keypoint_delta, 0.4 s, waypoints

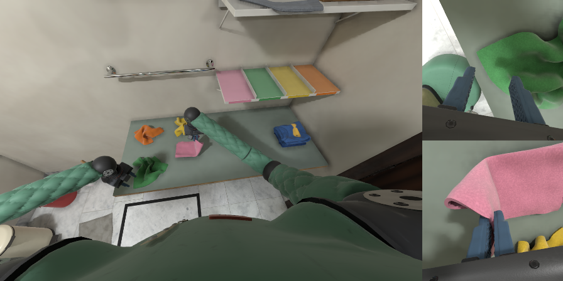R -96 728 526, 0 100 0, -99 0 -10, 6. L -437 755 265, 5 100 6, 39 -7 92, 46. Base. Head -9 54. Camera 1603, 0 82 58, 100 0 0

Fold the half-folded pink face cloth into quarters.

R469501498509498499518501500 L500500500 B500500500 E500499
